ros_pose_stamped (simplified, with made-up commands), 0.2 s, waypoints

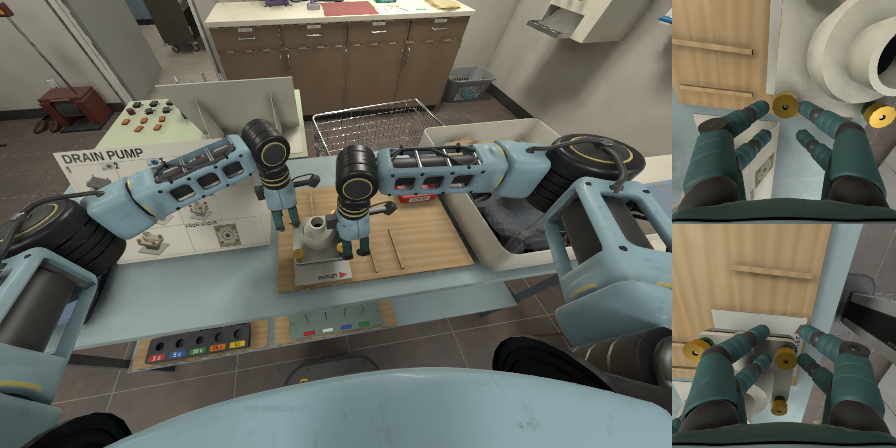R 387 -83 120, 0 0 -100, -99 -11 0, 29, tips 19 -22 131, 19 23 131, -19 23 131, -19 -22 131. L 486 59 120, 0 0 -100, -99 -11 0, 29, tips 18 22 131, 19 -23 131, -19 -22 131, -19 22 131. Base. Head -9 54. Camera 126 -11 582, 57 -9 -82, -15 -99 0
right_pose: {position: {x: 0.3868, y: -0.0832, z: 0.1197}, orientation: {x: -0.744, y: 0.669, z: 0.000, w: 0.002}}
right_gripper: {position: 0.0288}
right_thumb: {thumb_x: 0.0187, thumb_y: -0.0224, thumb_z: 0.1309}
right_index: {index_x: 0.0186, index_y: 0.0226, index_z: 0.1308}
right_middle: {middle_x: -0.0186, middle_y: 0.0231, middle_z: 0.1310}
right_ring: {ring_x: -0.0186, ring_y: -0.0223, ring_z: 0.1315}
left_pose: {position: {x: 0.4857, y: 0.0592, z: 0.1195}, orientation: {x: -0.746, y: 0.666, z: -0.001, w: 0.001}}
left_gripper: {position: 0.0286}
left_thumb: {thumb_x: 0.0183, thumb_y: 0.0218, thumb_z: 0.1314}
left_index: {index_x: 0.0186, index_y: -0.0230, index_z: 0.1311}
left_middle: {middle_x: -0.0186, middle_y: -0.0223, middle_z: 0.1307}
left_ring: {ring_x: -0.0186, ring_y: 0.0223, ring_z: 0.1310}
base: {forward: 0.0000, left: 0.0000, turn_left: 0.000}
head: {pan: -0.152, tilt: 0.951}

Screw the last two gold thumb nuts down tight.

right_pose: {position: {x: 0.3853, y: -0.0858, z: 0.1183}, orientation: {x: -0.743, y: 0.669, z: 0.000, w: 0.002}}
right_gripper: {position: 0.0121}
right_thumb: {thumb_x: 0.0187, thumb_y: -0.0164, thumb_z: 0.1309}
right_index: {index_x: 0.0186, index_y: 0.0166, index_z: 0.1308}
right_middle: {middle_x: -0.0186, middle_y: 0.0165, middle_z: 0.1310}
right_ring: {ring_x: -0.0186, ring_y: -0.0140, ring_z: 0.1305}
left_pose: {position: {x: 0.4841, y: 0.0565, z: 0.1190}, orientation: {x: -0.745, y: 0.667, z: -0.001, w: 0.001}}
left_gripper: {position: 0.0071}
left_thumb: {thumb_x: 0.0183, thumb_y: 0.0157, thumb_z: 0.1313}
left_index: {index_x: 0.0186, index_y: -0.0153, index_z: 0.1307}
left_middle: {middle_x: -0.0186, middle_y: -0.0163, middle_z: 0.1307}
left_ring: {ring_x: -0.0186, ring_y: 0.0157, ring_z: 0.1310}
base: {forward: 0.0003, left: 0.0000, turn_left: 0.000}
